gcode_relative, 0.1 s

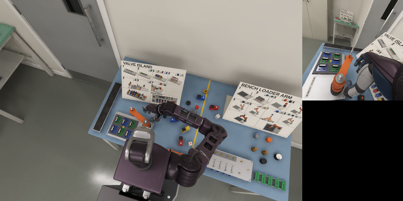R 342 86 1001, -32 19 -93, 51 86 0, 28, tips 13 11 91, 13 67 92, 5 36 62, -9 34 55, -19 34 49. Base. Camera -8 -71 2076, 39 14 -91, 27 -96 -3

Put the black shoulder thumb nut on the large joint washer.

G91 G1 X0.0 Y0.0 Z0.0 A0.0 B0.0 C0.0 S28.5
